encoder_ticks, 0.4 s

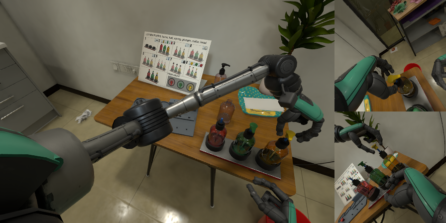R joints 8 61 -67 120 98 49 26, 376 -103 818, 53 84 -14, 84 -54 0, 15, tips 15 32 124, 23 62 125, 6 62 125, -10 40 66, -21 39 60. L joints 68 0 -52 67 71 -76 -32, 514 -150 930, -6 -5 -100, -10 99 -4, 33, tips 15 -23 124, 24 -70 126, 6 -70 125, -10 -41 63, -21 -39 57. Torso joints 249. Base. Head 27 39. Camera 128 39 1303, 61 35 -71, 45 -89 -5
2143,2742,1288,3408,3163,2601,2340,15,15,32,124,23,62,125,6,62,125,-10,40,66,-21,39,60,2817,2044,1452,2809,2851,1186,1680,33,15,-23,124,24,-70,126,6,-70,125,-10,-41,63,-21,-39,57,249,0,0,2048,2354,2491

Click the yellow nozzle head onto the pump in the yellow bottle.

2143,2742,1288,3408,3163,2601,2340,15,15,32,124,23,62,126,6,61,125,-10,40,66,-21,39,60,2825,2043,1456,2812,2854,1177,1686,33,15,-23,124,24,-71,126,6,-71,125,-10,-40,65,-21,-38,58,249,0,0,2048,2354,2491
